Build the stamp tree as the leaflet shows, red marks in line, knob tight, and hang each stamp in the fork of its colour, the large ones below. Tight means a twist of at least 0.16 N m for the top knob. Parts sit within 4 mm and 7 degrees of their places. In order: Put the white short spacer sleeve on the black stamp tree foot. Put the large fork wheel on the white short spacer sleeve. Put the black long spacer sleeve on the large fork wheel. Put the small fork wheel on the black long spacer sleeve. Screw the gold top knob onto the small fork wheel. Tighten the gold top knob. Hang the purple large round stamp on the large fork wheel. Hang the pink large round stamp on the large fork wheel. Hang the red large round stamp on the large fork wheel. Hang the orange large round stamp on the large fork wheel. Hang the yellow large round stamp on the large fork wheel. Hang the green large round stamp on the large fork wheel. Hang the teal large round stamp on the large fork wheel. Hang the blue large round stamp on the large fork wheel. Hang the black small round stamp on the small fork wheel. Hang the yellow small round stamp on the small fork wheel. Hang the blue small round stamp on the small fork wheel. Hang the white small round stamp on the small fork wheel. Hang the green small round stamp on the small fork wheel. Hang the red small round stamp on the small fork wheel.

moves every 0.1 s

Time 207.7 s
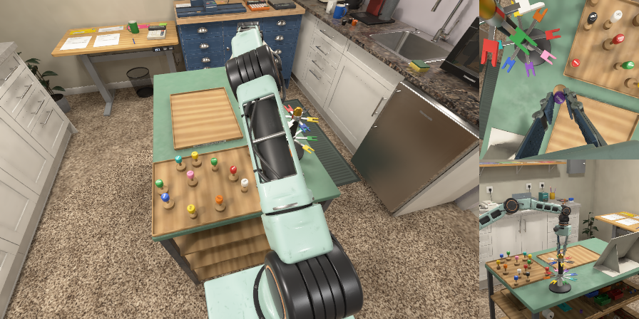C549 R513632431508599492430499428024e506550348 E485550

R531509525501507500500
R529515519501505500500
R529522511
R528527503500501500500
R524521495
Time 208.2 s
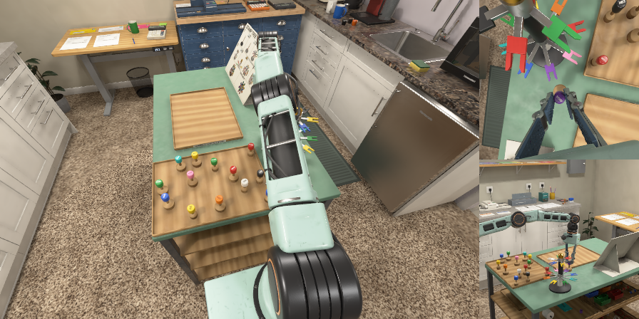C549 R528642437507599491425499433024e518568356 E485550

R518510489
R509500490
R503498495
R501500499
hold
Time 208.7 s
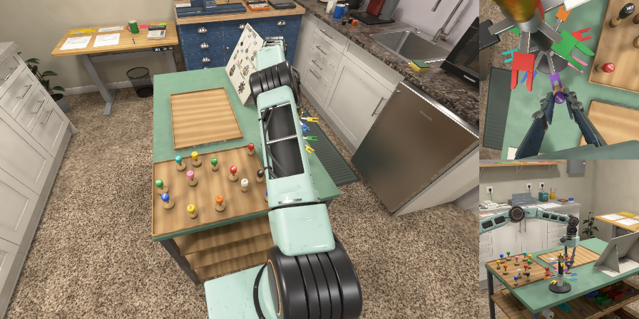C549 R532643434507599492426500433024e517560354 E485550

hold
R501500499
R503500498
R504500497
R505500496
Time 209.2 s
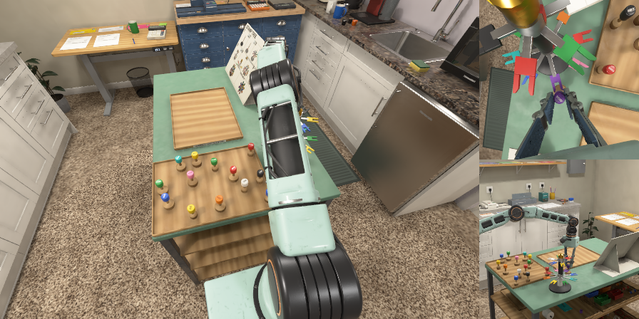C549 R533643433507599492426500433024e517559353 E485550

R504499496
R503499496
R503500496
R503501497
R503500497
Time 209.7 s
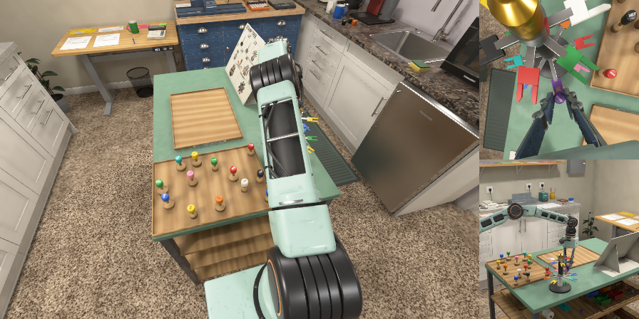C549 R535643431507599492426500433024e517556352 E485550

R503500496
R503500496
R503501497
R503502498
R502503498
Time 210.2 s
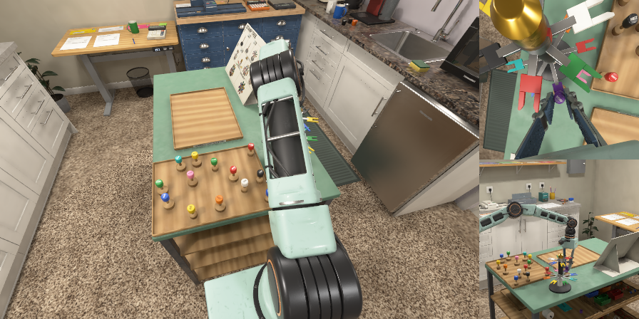C549 R537644430507599492426500433024e517554351 E485550

R501503498
hold
hold
R500500501500500500515
hold
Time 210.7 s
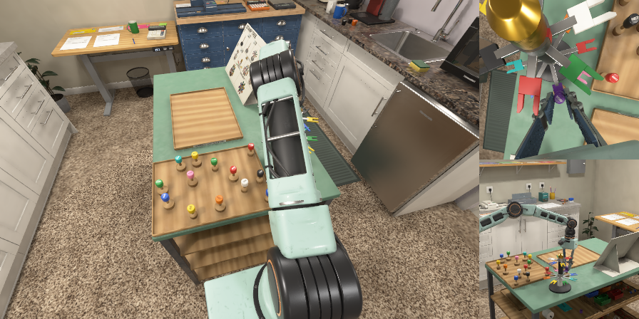C549 R537645429507599492426500433024e517554351 E485550

R500500500
hold
hold
hold
R495494506
R489488511
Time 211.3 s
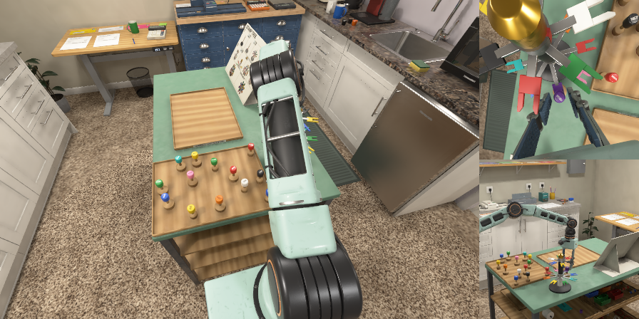C549 R536643430507599492426500433040e517554352 E485550

R480482513500498500500
R473479511500496500500
R466483499500492500500
R463491485500489500500
R463495476500487500500
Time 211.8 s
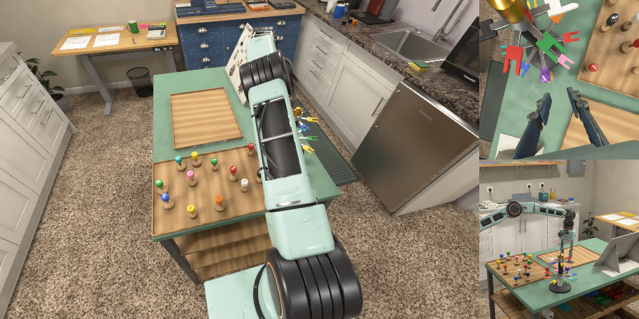C549 R521635431508599493433500425040e510552350 E485550

R465496474500487500500
R467496475500487500500
R466495475500487500500
R466496474500487500500
R466498472500488500500
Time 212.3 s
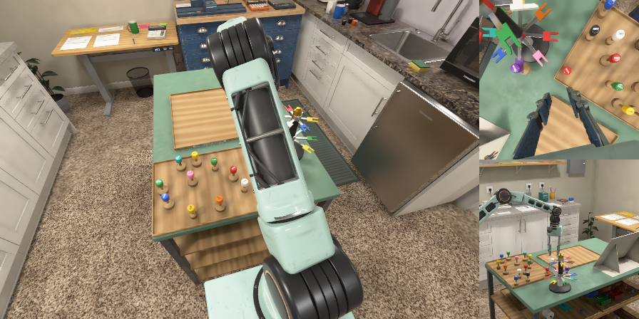C549 R502633417510599496454501411040e498535337 E485550

R468499470500490500500
R469499469499492501500
R470499469499493500500
R472499470499493500500
R470500469499493500500
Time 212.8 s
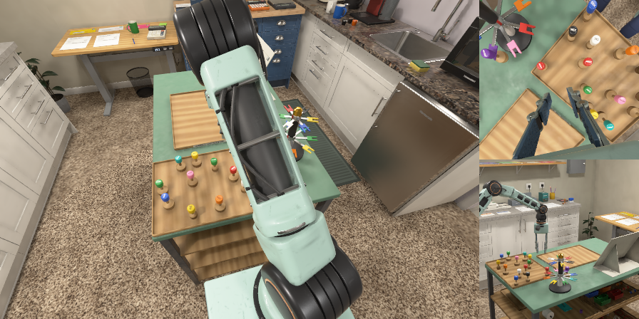C549 R485633401510599497469501405040e491525325 E485550

R470500470500493500500
R468501470500493500500
R468501470499493500500
R469501469499493500500
R470500468499493500500
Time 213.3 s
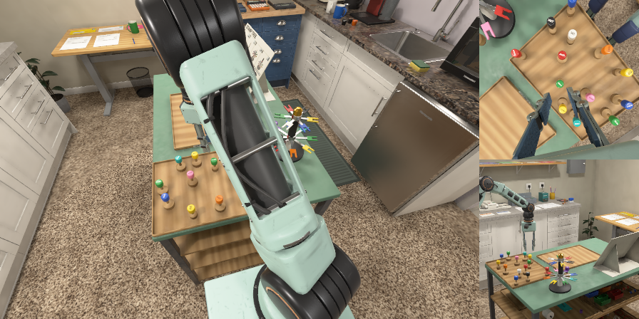C549 R468633384511599499482501402040e486519313 E485550

R471500468500493500500
R472502470500494500500e496493485
R476510472499494500500
R480518477499495500500
R488521485
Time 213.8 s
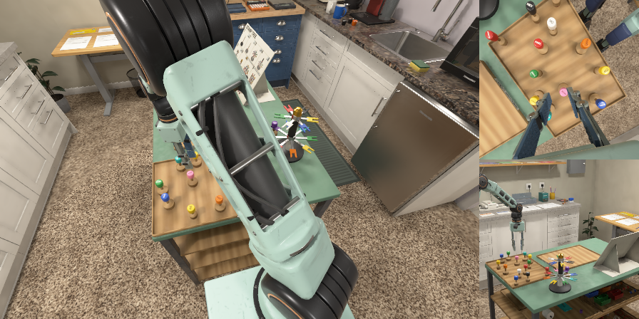C549 R454637368511599500494500400040e482517306 E485550

R495518495500499501500
R500511499
R501504500
hold
hold
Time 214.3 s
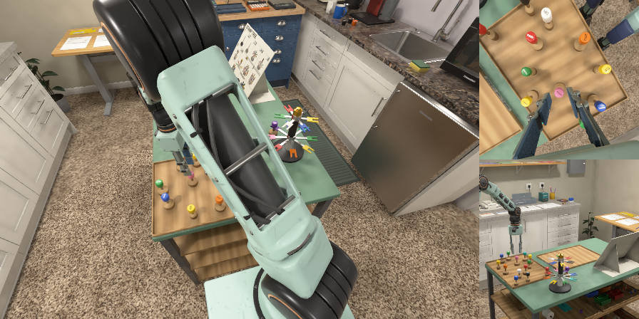C549 R453643367510599500495500400040e480518307 E485550

R500503500
R499508500
R499513500
R499514501500500499500
R499515501
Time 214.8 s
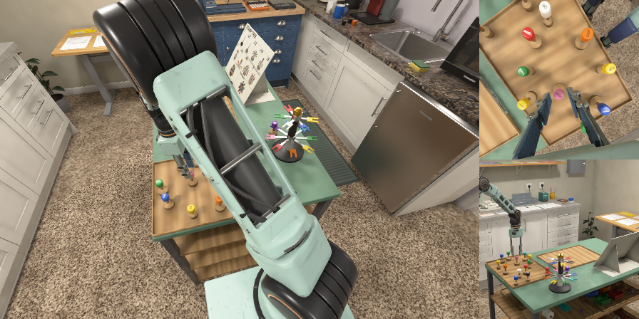C549 R453648367511599500495500400040e478521309 E485550

R499514501
R500511500
R501507500
hold
R500501500
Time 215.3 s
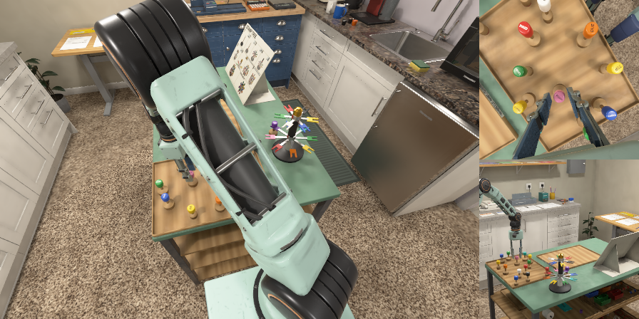C549 R453652367511599500495500400040e476523311 E485550

hold
R500500499500500500481
hold
R500500500
hold
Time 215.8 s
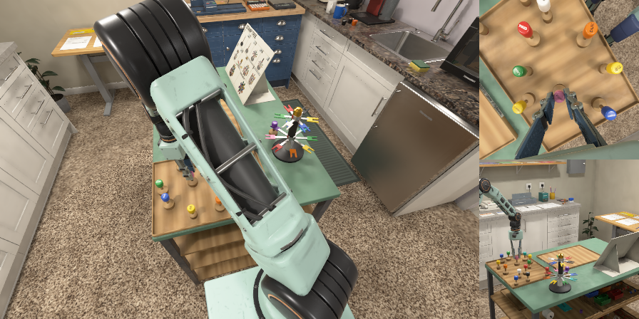C549 R453652367511599500495500400024e476523311 E485550

hold
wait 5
R500490500
R500479500
R500467500
R502461502
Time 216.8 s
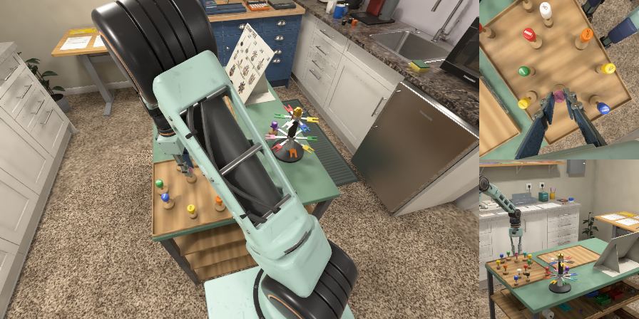C549 R453644367511599500495501400024e479519308 E485550

R508460507
R516467512
R524481520
R530493526
R533500527
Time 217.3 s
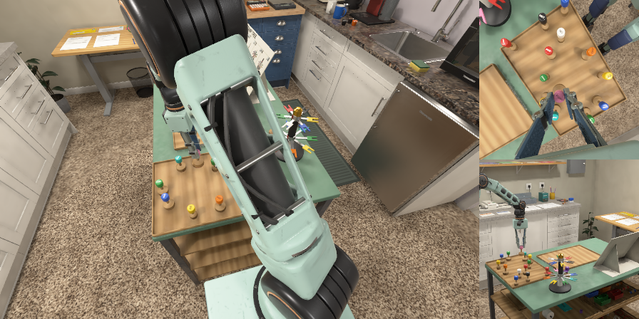C549 R463630375511599499495500400024e487515308 E485550

R534501527
R533501526
R532502527
R533502528
R534501528
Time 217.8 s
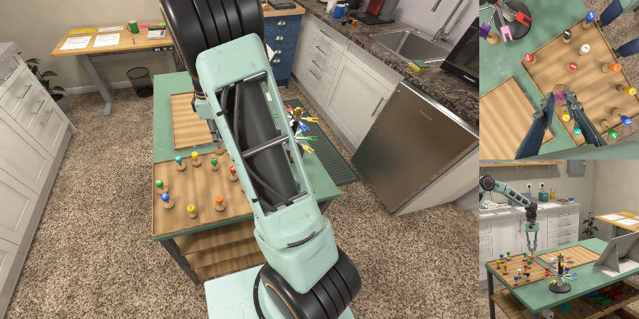C549 R481631390511599499495500400024e492518317 E485550

R535500529
R535499530
R536500530
R536500529
R536501528
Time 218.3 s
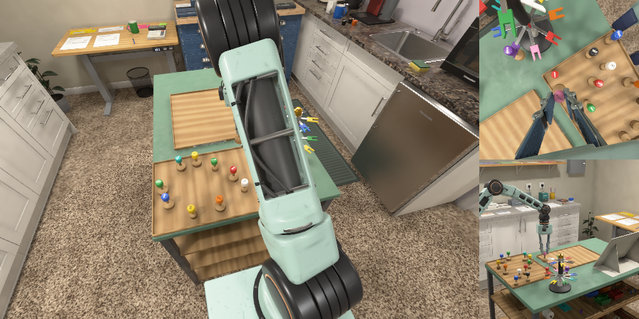C549 R500631406511599499495500400024e499524328 E485550

R535502527
R533509524
R529517519
R524527508
R520531498
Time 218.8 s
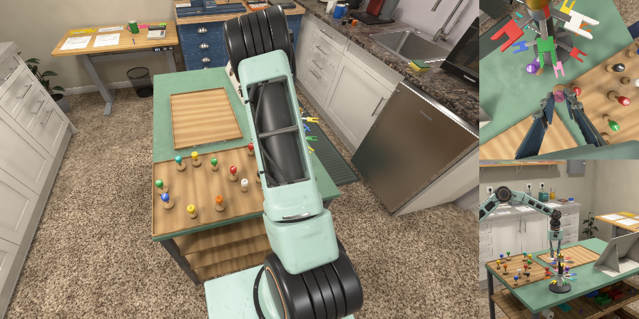C549 R517638417511599499495500400024e506533337 E485550

R517522490
R514508488
R509500492
hold
hold
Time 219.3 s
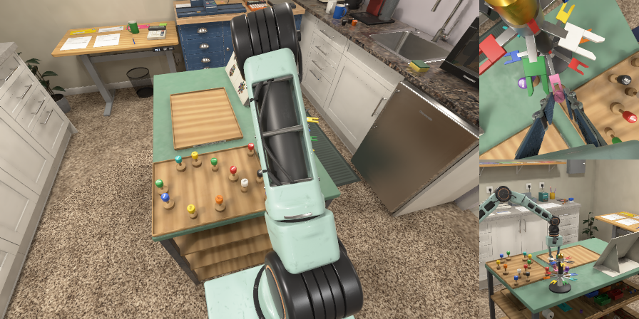C549 R523644413511599500495500400024e508531337 E485550

hold
hold
R502499501500501501500
R503498501
R505498500
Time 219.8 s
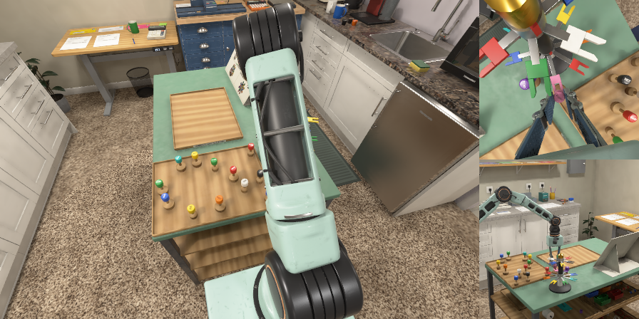C549 R524643413510599500494500400024e509532337 E485550

R505499500
R505500499
R505500499
R506500499
R506501500
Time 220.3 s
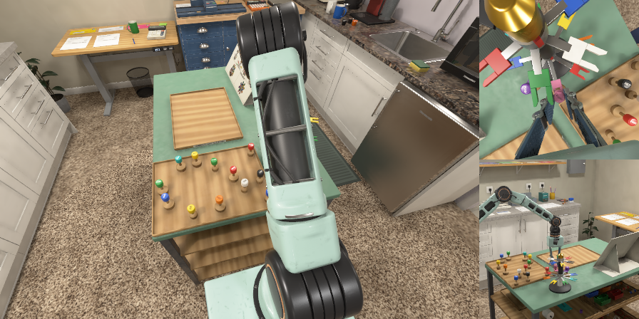C549 R527643413510599500494500400024e510531337 E485550

R505502500
R503503500
R501503500
hold
hold
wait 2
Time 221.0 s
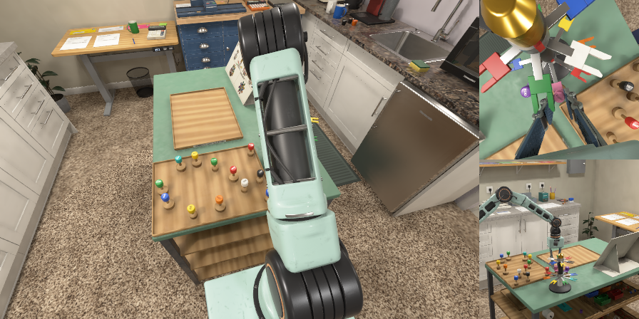C549 R528645413510599500494500400024e511532338 E485550

R502500500
hold
R502500501
hold
R500500500
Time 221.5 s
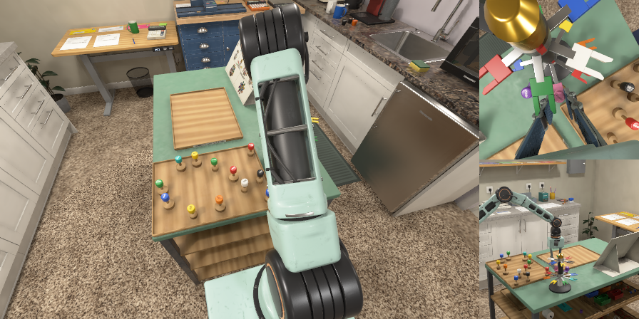C549 R529645413510599499494500400024e511532338 E485550

hold
R500500500500500500515
hold
hold
hold
hold
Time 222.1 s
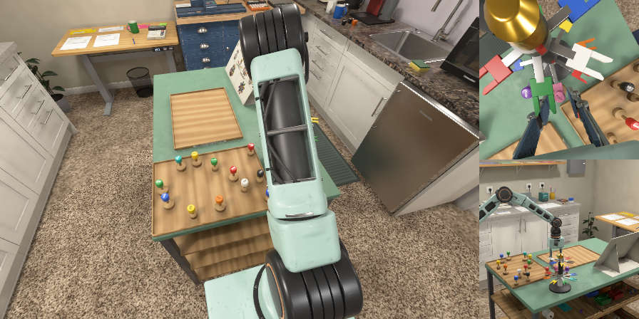C549 R529645413510599499494500400040e511532338 E485550

hold
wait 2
R492494500
R483487499500499500500
R475481496500497500500
R471480490500495500500
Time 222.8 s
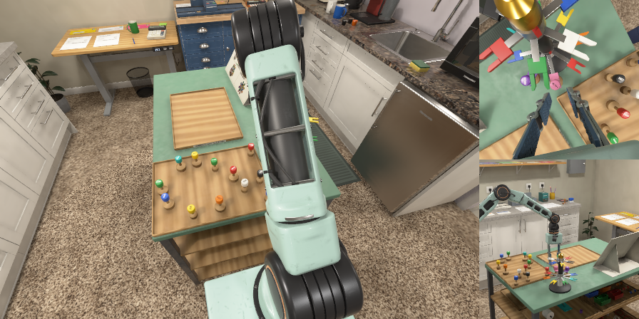C549 R521639412510599500497500400040e508529335 E485550

R471486481500490500500
R474493473500486500500
R479497469499484500500
R481498468499483500500
R482499469500483500500
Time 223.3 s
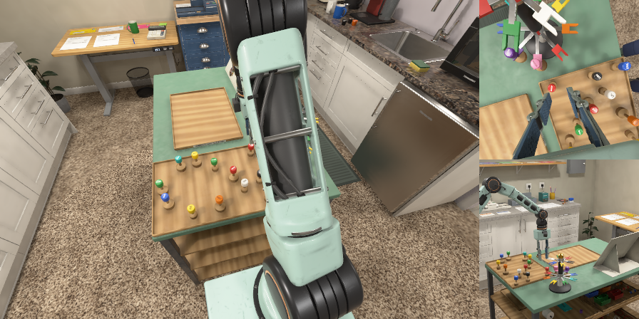C549 R508635397510599503525501403040e504518323 E485550

R481499470500483500500
R481498470499482500500
R481498470499483500500
R481498469499483500500
R481500469499483500500
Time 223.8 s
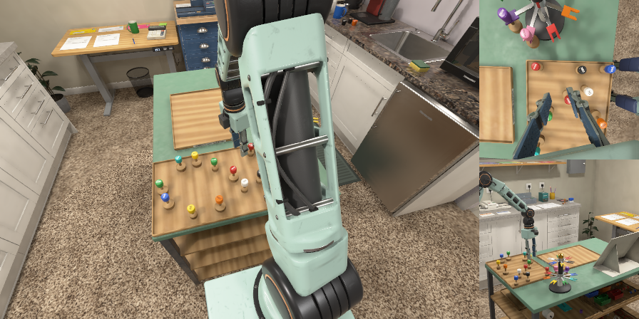C549 R499635382509599506552500415040e505510311 E485550

R483508472500485500500
R486516476500487500500
R492519486499492500500
R497517495
R500511500
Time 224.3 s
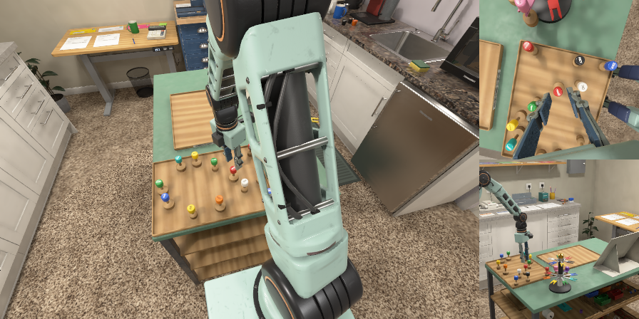C549 R493643372508599507567500426040e503509308 E485550

R500504500
hold
hold
R500503501e502501503
R500507501
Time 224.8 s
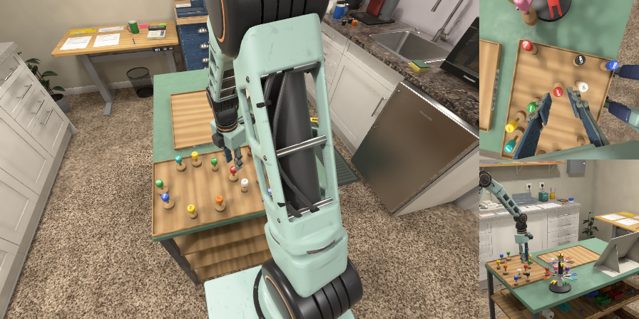C549 R493643372508599507567500426040e503510310 E485550

R500511502500501500500
R500514502
R500515502
R500515502
R500511501
